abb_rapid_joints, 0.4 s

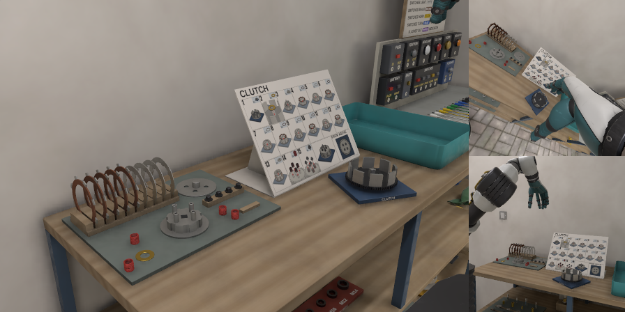R joints 46 122 122 120 -78 27, 315 -397 462, 0 0 -100, 100 0 0, 96, tips 15 -12 123, 21 106 124, 4 106 125, -13 107 122, -28 104 102. Torso joints 296. Base. Camera 0 425 512, 70 -61 -37, -66 -76 -1
MoveAbsJ [45.6,121.9,121.8,119.7,-77.7,27.1], vmax, fine, tool0;
g_MoveTo 96.0;
Set_thumb [14.9,-12.0,123.1];
Set_index [21.1,105.6,124.2];
Set_middle [3.9,106.2,125.3];
Set_ring [-12.5,106.7,121.6];
Set_little [-28.2,104.4,102.2];
Set_torso [295.9];
Set_base [0.0,0.0,0.0];

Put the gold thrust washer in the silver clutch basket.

MoveAbsJ [46.3,120.1,121.2,118.6,-79.3,27.0], vmax, fine, tool0;
Set_base [16.4,107.4,7.1];
